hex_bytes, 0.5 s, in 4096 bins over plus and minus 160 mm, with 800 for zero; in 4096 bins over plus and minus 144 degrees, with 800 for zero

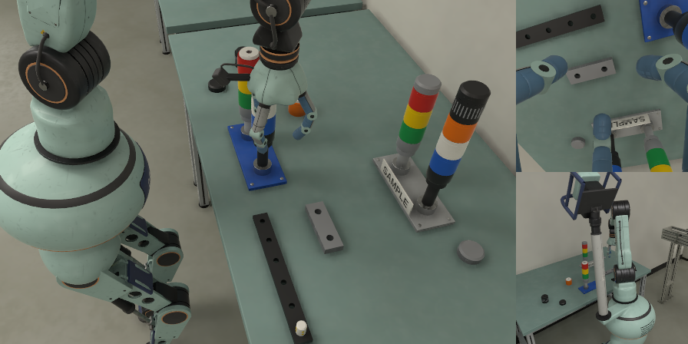R 35 557 623, -1 100 1, 51 0 86, 65, tips 0 -40 147, 35 20 147, -35 20 146. Base. Camera 804, 1 73 69, 100 -1 0

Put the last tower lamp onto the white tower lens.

4743F1A818008008008BB800800800800800800800800800800800800
